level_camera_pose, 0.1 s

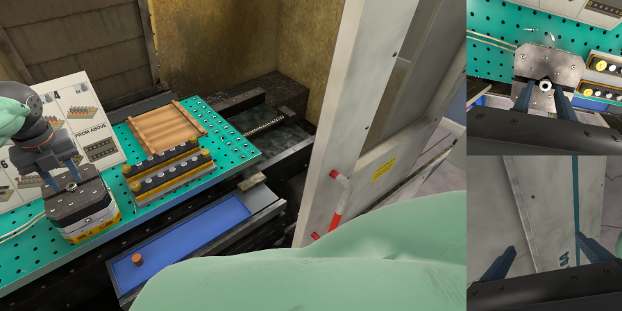R 512 843 405, -47 58 67, 36 81 -45, 110. L -411 474 420, 0 100 0, 83 0 56, 38. Base. Camera 1568, -3 70 72, 100 4 0
R628711351453558567536581455110 L397618355500600500583500556038 B500500500

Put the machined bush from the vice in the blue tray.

L397621355
